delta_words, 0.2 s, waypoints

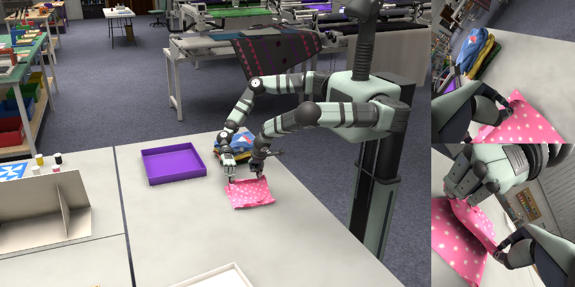R 45 834 1358, -5 92 -40, 20 -38 -90, 0, tips 13 33 103, 14 46 105, 6 38 54, -9 35 49. L 166 837 1384, 7 98 -21, 27 -22 -94, 0, tips 13 -33 103, 14 -45 103, 6 -38 53, -8 -36 47. Base. Camera 893, -1 44 90, 100 3 0

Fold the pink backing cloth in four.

R left 2 down 18 away 5 tipnear 1 tipright 1t500503499i500498499m500500500r500500500 L left 2 down 18 away 6 tipnear 1t501492497i501508497m500500500r500501501 B500500500
